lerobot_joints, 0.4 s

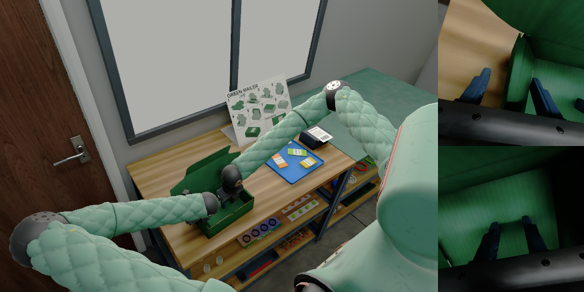R joints 90 31 -120 114 67 -62 87, 655 -57 16, 14 1 -99, 5 -100 0, 36. L joints 90 36 -123 122 41 -68 107, 662 103 36, 46 3 -89, 7 -100 0, 63. Torso joints 756. Base. Camera 50 389 1022, 62 -41 -66, -56 -83 0
{"right_j1.pos": 90.0, "right_j2.pos": 30.9, "right_j3.pos": -120.5, "right_j4.pos": 113.5, "right_j5.pos": 67.3, "right_j6.pos": -61.6, "right_j7.pos": 87.5, "right_grip.pos": 33, "left_j1.pos": 90.1, "left_j2.pos": 36.0, "left_j3.pos": -122.8, "left_j4.pos": 121.8, "left_j5.pos": 41.1, "left_j6.pos": -67.7, "left_j7.pos": 107.2, "left_grip.pos": 57, "t1.pos": 756.2, "forward.pos": 0.0, "left.pos": 0.0, "turn_left.pos": 0.0}

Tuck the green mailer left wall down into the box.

{"right_j1.pos": 89.5, "right_j2.pos": 30.8, "right_j3.pos": -120.8, "right_j4.pos": 113.2, "right_j5.pos": 66.5, "right_j6.pos": -61.4, "right_j7.pos": 87.8, "right_grip.pos": 33, "left_j1.pos": 90.3, "left_j2.pos": 36.1, "left_j3.pos": -122.8, "left_j4.pos": 121.7, "left_j5.pos": 41.7, "left_j6.pos": -67.7, "left_j7.pos": 106.6, "left_grip.pos": 7, "t1.pos": 755.4, "forward.pos": 0.0, "left.pos": 0.0, "turn_left.pos": 0.0}
